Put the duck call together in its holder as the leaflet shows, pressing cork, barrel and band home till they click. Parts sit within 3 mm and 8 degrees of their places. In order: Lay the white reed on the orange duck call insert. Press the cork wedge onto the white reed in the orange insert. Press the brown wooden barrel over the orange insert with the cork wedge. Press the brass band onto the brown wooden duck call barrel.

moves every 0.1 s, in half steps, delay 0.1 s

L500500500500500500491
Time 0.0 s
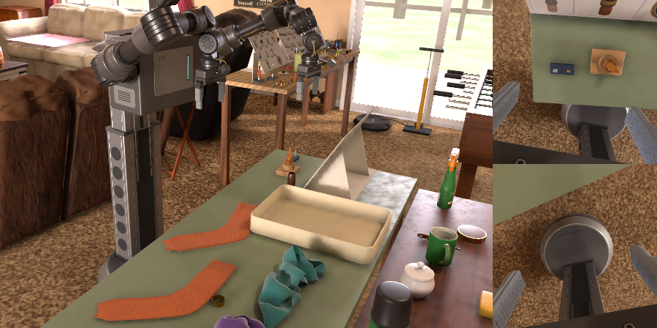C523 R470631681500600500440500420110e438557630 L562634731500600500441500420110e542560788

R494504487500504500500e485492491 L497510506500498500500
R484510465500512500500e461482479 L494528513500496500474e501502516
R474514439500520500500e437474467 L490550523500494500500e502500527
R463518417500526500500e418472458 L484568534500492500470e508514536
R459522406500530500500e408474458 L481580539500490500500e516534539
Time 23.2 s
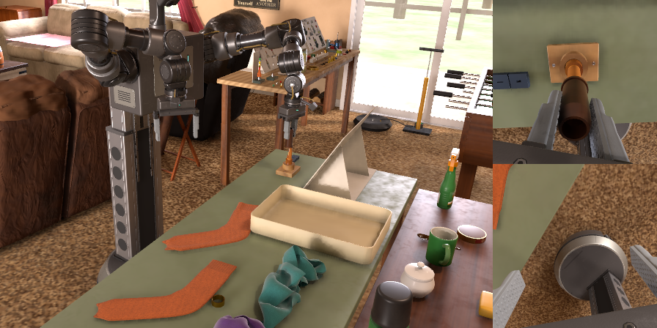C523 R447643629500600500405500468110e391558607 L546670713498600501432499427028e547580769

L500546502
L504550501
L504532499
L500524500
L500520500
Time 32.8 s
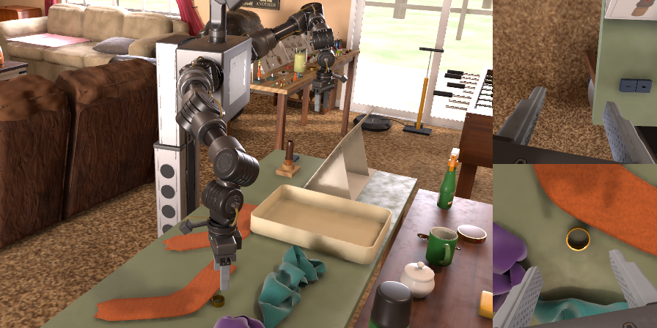C523 R488691504500600501477499597070e472605563 L584658769500600500438500422060e574568826

R498524498
hold
R500498500
hold
hold
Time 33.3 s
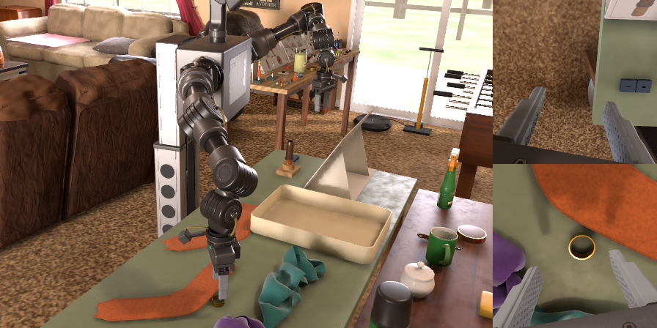C523 R488694504500600500477500597070e473606563 L584658769500600500438500422060e574568826

hold
R500500502500514500500
R499500504500526500500
R497500506500532502500
R497502506500532502500
R497502506500532500500
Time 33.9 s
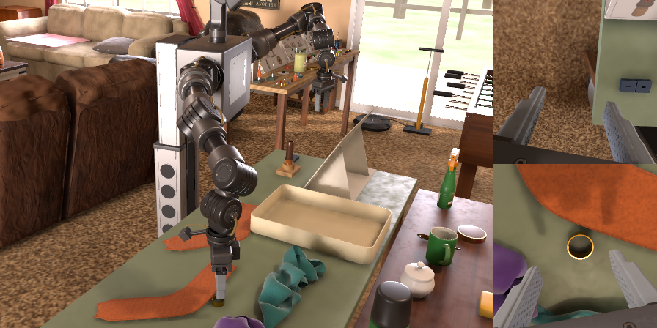C523 R488694505500600500496500600070e471607563 L584658769500600500438500422060e574568826

R497504504498534500500
R495506503498532500500
R497510504500528500490
R499526504500518500500
R499544504500506500484
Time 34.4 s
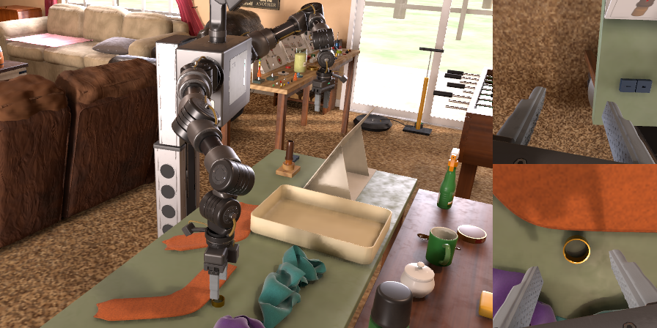C523 R487695506500600500522500597070e469607562 L583657769500600500438500422060e574568826

R500548502
R500540500500500500494
R500526500
R500512500
R500504500
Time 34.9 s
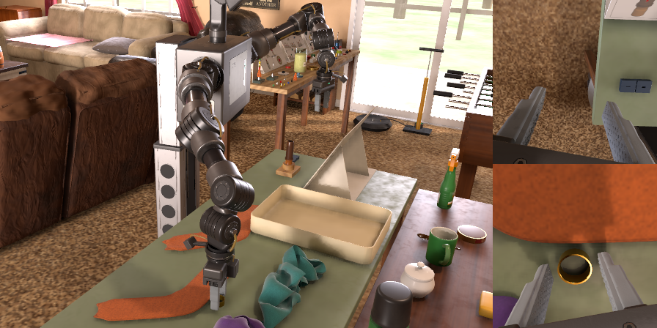C523 R487706506499600500525500597048e471614563 L584658769500600500438500422060e574568826

hold
hold
R500500500500500500460
R500500500500500500460
R500500500500500500460
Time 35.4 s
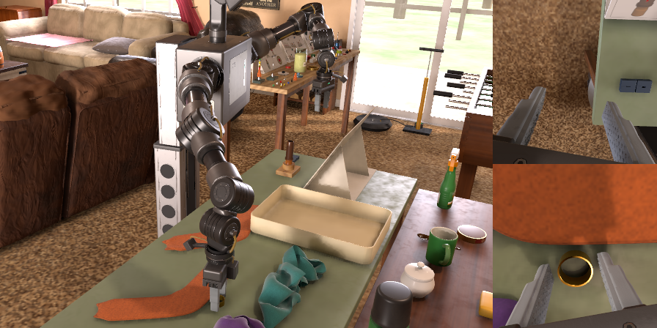C523 R487707506500600500525500597033e471614563 L584658769500600500438500422060e574568826

R500500502500500500467
hold
hold
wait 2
R500474500
R500446502
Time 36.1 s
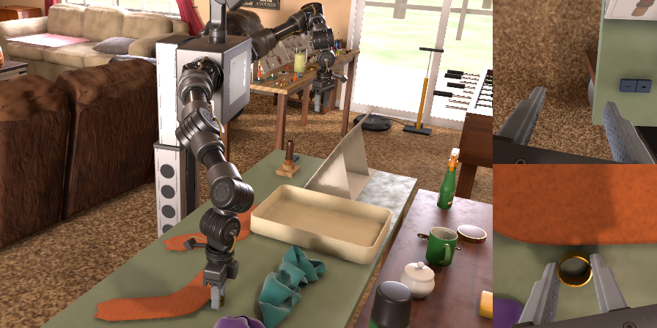C523 R487706506499600500525500597032e470612563 L584658769500600500438500422060e574568826

R502418511
R507406521500498500500
R513414543500488500500
R520438562502476500500
R530462578502470500500
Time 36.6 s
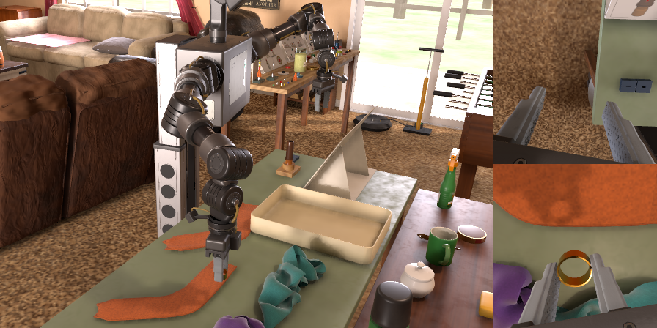C523 R489685513500600499519501598032e455601562 L584658769500600500438500422060e574568826

R534480589502466500500
R537492597502464500500
R538496604502464500500
R537496606502464500500
R537496606502464500500e502484500 Le498500500
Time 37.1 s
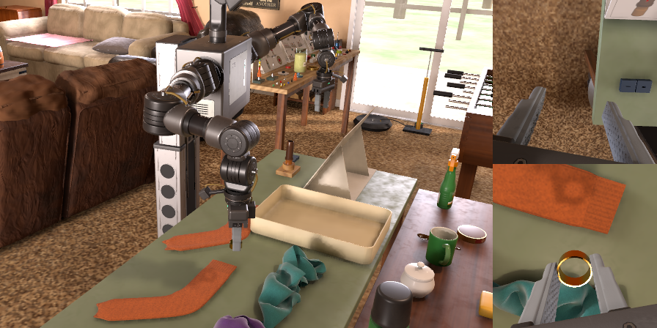C523 R499681537500600499487501599032e446601563 L584658769500600500438500422060e574568826

R537496607502464500500e512486498
R539494610502464500500
R537494609502462500500
R537492607504462501500
R537494606504464501500
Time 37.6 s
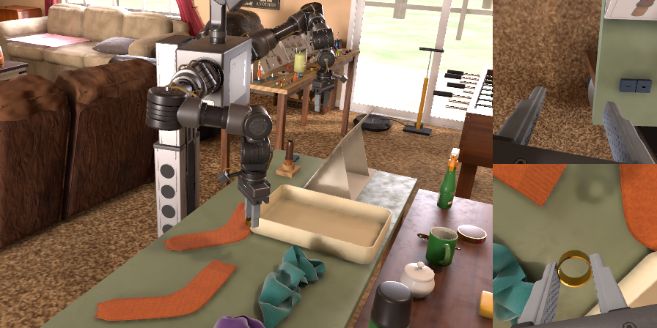C523 R510679565500600498455501589032e453596562 L584657769500600500438500422060e573568826

R537494606502466500500
R539490608502466500500e580458507
R539488606502468500500e589454513
R537488606502470500500e596456520
R537488607502470500500
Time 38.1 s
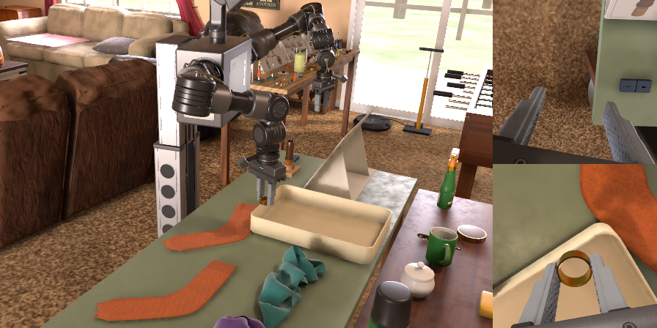C523 R520676593500600498430501571032e475586565 L584658769500600500438500422060e573568826

R537486607502470502500
R538484604504472503500
R538484604504472501500
R537484606502470500500e607466562
R536484603502470500500e602466572
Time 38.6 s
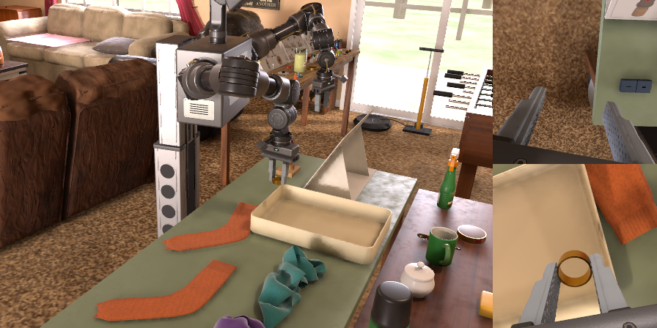C523 R531672621500600499413500549032e504576577 L584658769500600500438500422060e573568826

R538484604502470500500e596470579
R536484601500472500500
R536482601500472500500
R534484603502470500500
R531484605502470500500e564482592
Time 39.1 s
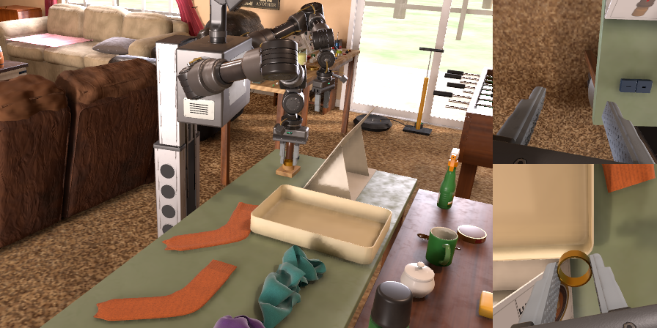C523 R541668649500600499403500524032e528570600 L584658769500600500438500422060e573568826

R529486606500470500500e559480599
R525488606500470500500e551484596
R517490608502468500500e544490599
R511494607502466500500
R505496604500464500500
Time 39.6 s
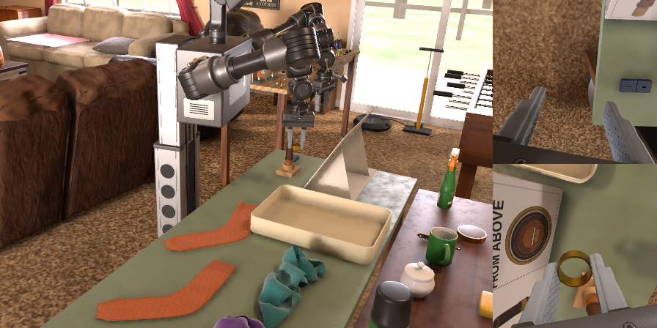C523 R548664678499600499400499494032e542566627 L584658769500600500438500422060e573568826

R503496606500462498500
R496496607502462498500
R493498606502464500500
R492500588500470500500
R492502563500478500500e502498563
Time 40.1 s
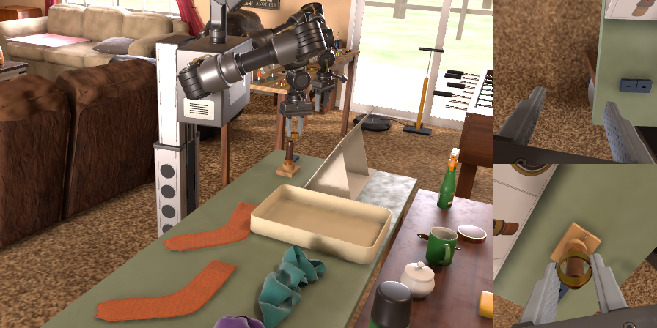C523 R548664704500600500407499463032e547566649 L584658769500600500438500422060e573568826

R494500534502488500500e499496532
hold
R500500498
hold
R500502500
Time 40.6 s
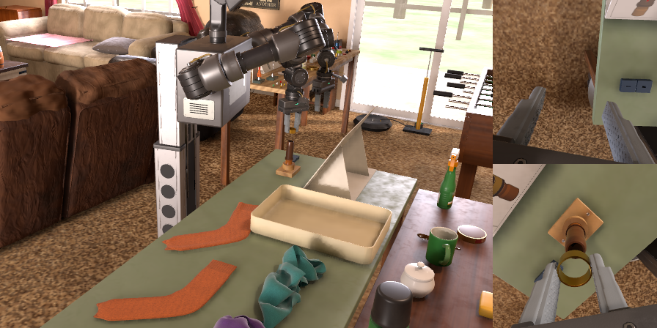C523 R547664713499600500411499454032e548566658 L584658769500600500438500422060e573568826

R498518500
R496538497500500498500
R499544496
R500540498
R500540500
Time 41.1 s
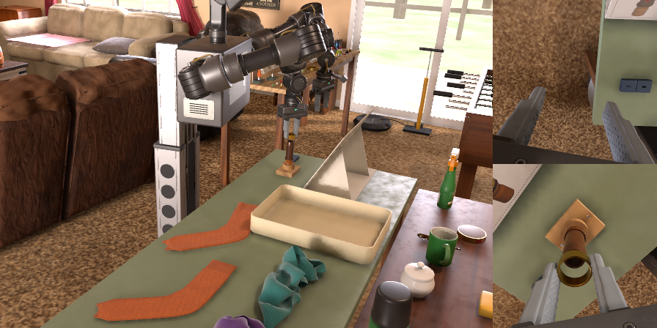C523 R547671712500600500411500454032e550571659 L584658769500600500438500422060e573568826

R498546502
R498552502
R500556502
R500552500
R498544500
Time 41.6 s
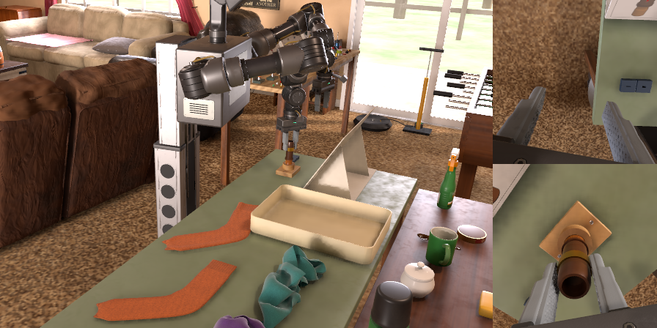C523 R547685713500600500411500454032e553584662 L584658769500600500438500422060e573568826

R498534500
R500524500
R500512500
hold
hold
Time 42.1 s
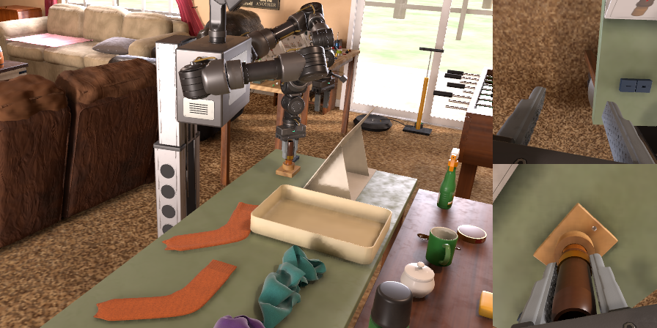C523 R547691713501600500411500454032e554587663 L583657769500600500438500422060e573568826

R500500500
R500492500
R500490500
hold
hold
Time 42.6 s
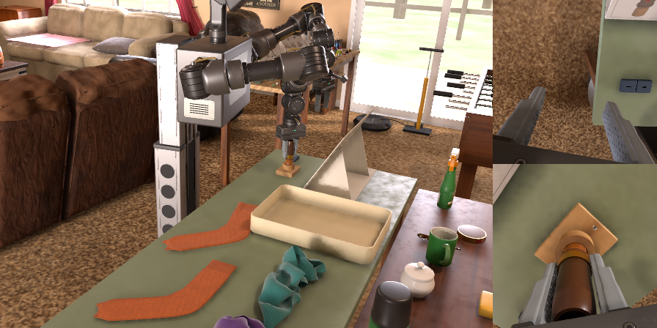C523 R547690713500600500411500454032e554586662 L584658769500600500438500422060e573568826

hold
R500506500
R500514500500500500518
R498510500
hold
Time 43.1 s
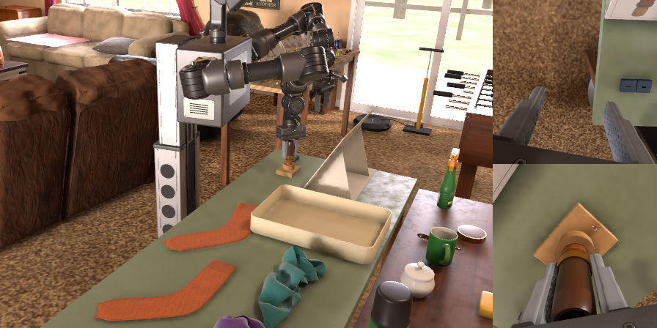C523 R547691713500600500411500454038e554588662 L584657769500600500438500422060e573568826

hold
R500496500
R500478500
R502456500
R500430500e487440490
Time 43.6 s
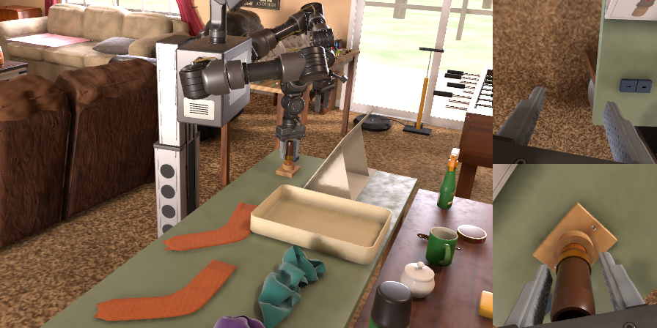C523 R547688713500600500411500454050e553584662 L584658769500600500438500422060e573568826

R498414502500500500518e481428491
R489410516e477428504
R480418535500500500540
R471430554500500500528
R465440563498500502528
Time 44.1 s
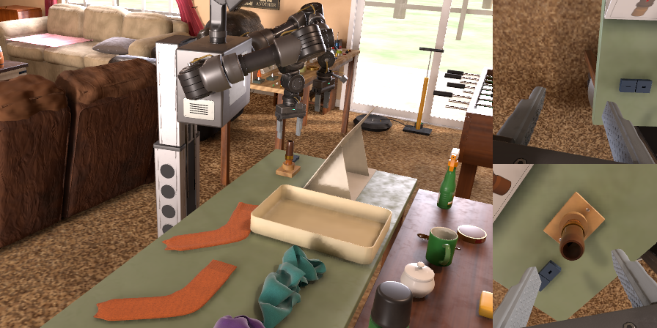C523 R544666718501600501411501454089e548566665 L584658769500600500438500422060e573568826

R469456554
R478470537500500500500
R491486517
R497496504
hold
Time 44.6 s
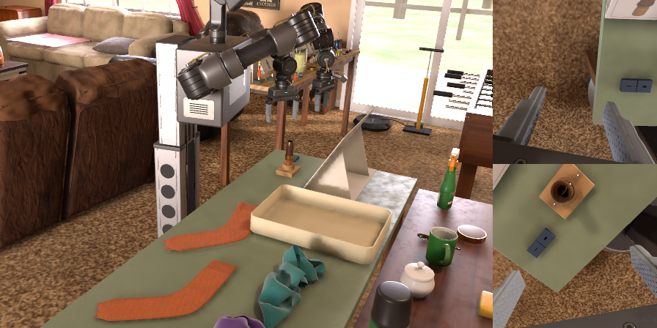C523 R538657728501600500411500454110e544562673 L583658769500600500438500422060e573568826

hold
hold
hold
hold
hold
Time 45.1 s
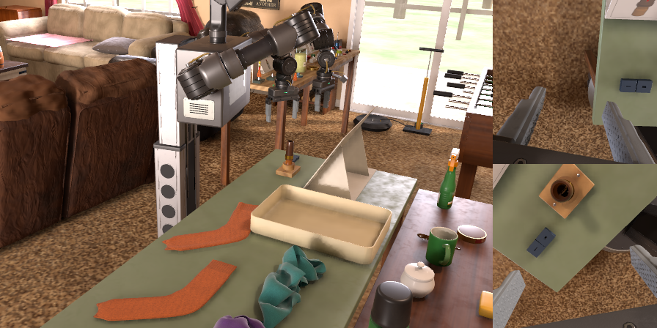C523 R538658728500600500411500454110e544562673 L584658769500600500438500422060e573568826

hold
hold
hold
hold
hold
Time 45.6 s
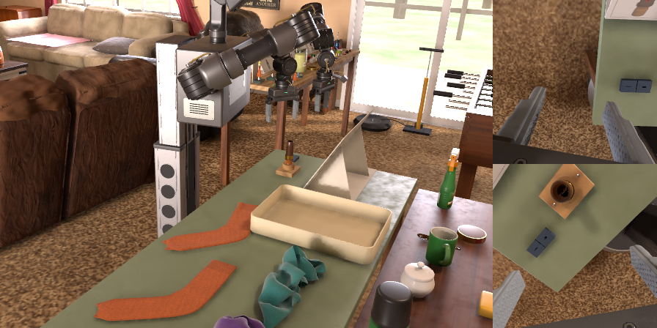C523 R538658728500600500411500454110e544562673 L584658769500600500438500422060e573568826

hold
hold
hold
hold
hold
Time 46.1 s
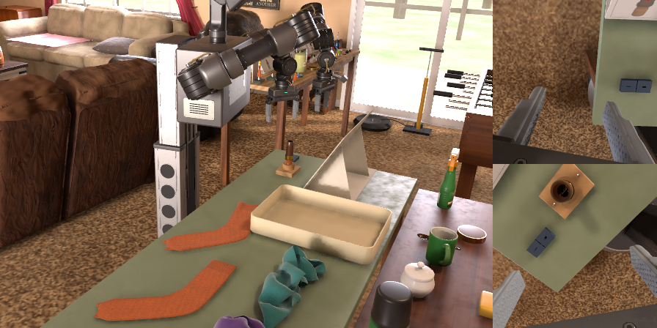C523 R538658728500600500411500454110e544562673 L584658769500600500438500422060e573568826

done
